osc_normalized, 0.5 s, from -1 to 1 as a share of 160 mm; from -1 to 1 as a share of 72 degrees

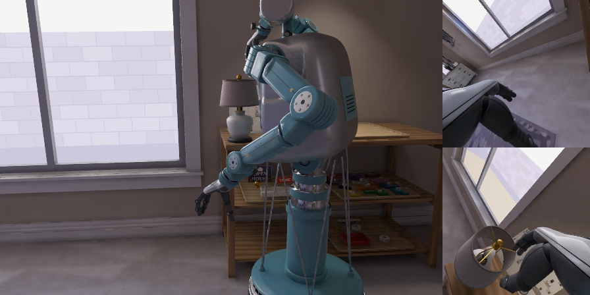R 372 -250 1136, 1 0 -100, 86 -52 0, 56, tips 15 12 125, 24 82 125, 6 82 125. L 191 375 631, 0 0 -100, -100 0 0, 96, tips 15 12 123, 21 -106 124, 4 -106 125. Base. Camera -397 1263 1097, 52 -82 -22, -85 -53 -2

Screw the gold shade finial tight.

[-0.385, 0.013, -0.016, 0.000, 0.002, 0.308, -0.24, 0.000, 0.000, 0.000, 0.000, 0.000, 0.000, 0.000, 0.000, 0.000, 0.000, 0.000, 0.000, 0.000, 0.000, 0.000, -1.00, 0.000, 0.000, 0.000, 0.000, 0.000, 0.000, 0.000, 0.000, 0.000, 0.000, 0.000, 0.000]
